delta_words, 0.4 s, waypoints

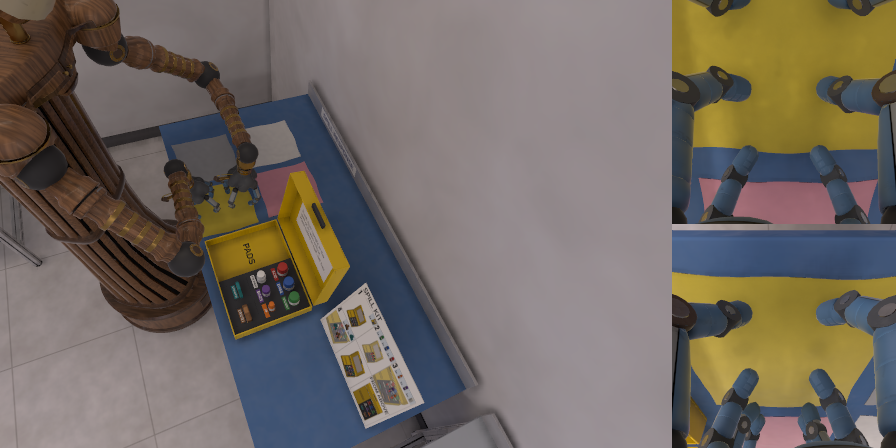R -397 1525 926, 19 98 8, 35 -14 92, 87, tips 0 -53 179, 53 0 179, 0 53 179, -53 0 179. L -256 1522 982, -19 98 -8, -91 -15 38, 88, tips 0 54 179, 54 0 179, 0 -54 179, -54 0 179. Base. Camera 2392, 10 86 49, 99 -11 0

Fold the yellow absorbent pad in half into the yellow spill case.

R left 1 down 23 near 1t500501500i500500500m500499500r500500500 L left 1 down 24 near 2 close 1t500500500i500500500m500500500r500500500 B500500500
